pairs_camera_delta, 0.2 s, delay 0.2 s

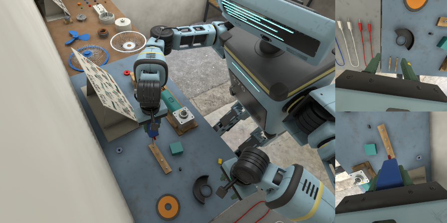R -63 61 780, -3 59 81, -91 33 -27, 42. L 212 261 677, -3 59 81, -40 -75 53, 56. Base. Camera 861, 3 -59 -81

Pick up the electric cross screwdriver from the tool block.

R: position x=+0 y=+1 z=+1 grip=-10 | L: position x=+0 y=+0 z=+0 | base forward=+0 left=+0 turn_left=+0.0
